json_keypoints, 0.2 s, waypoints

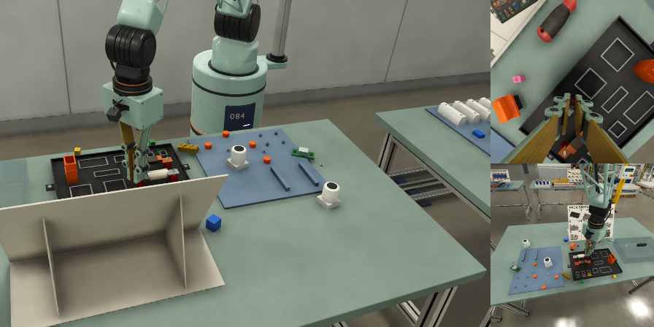R 623 -506 856, 0 1 -100, -83 -56 0, 9. Base. Camera 1671 -718 1617, -74 37 -56, 38 92 10
{"arm": {"points": [623.0, -506.3, 976.0, 635.3, -497.4, 856.0, 611.2, -513.7, 855.9]}, "base": [0.0, 0.0, 0.000]}

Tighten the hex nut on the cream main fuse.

{"arm": {"points": [617.2, -508.6, 976.0, 627.7, -506.0, 856.0, 607.7, -510.0, 855.9]}}
